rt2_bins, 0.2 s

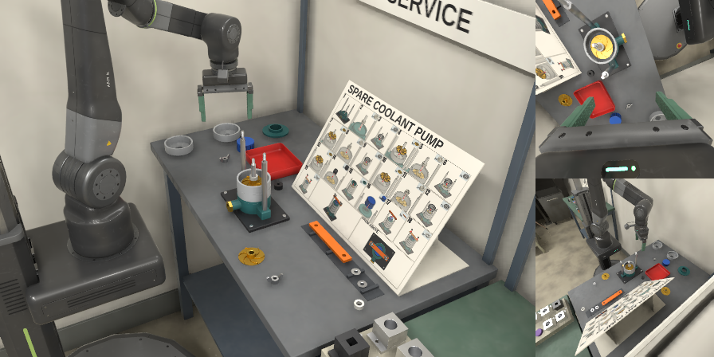R 441 118 236, 0 0 -100, -94 34 0, 110. Base. Camera -43 -1059 873, 38 74 -55, 89 -46 0

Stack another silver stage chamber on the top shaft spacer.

0 121 164 120 128 128 128 0 128 128 128
